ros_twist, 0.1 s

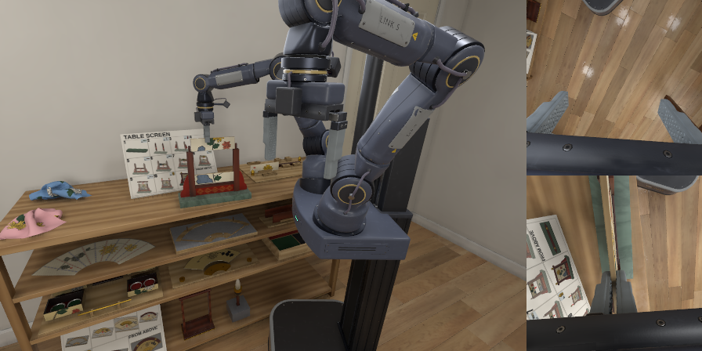R 534 -224 281, 0 -1 -100, -34 94 0, 5. L 259 459 415, 0 0 -100, -71 71 0, 110. Base. Camera 327 864 544, -3 -93 -36, -100 2 3

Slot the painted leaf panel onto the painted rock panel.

right_twist: {linear: {x: 0.004, y: -0.001, z: -0.024}, angular: {x: 0.00, y: 0.00, z: 0.00}}
right_gripper: {position: 0.001}
left_twist: {linear: {x: 0.000, y: 0.000, z: 0.000}, angular: {x: 0.00, y: 0.00, z: 0.00}}
left_gripper: {position: 0.110}
cmd_vel: {linear: {x: 0.000, y: 0.000}, angular: {z: 0.00}}
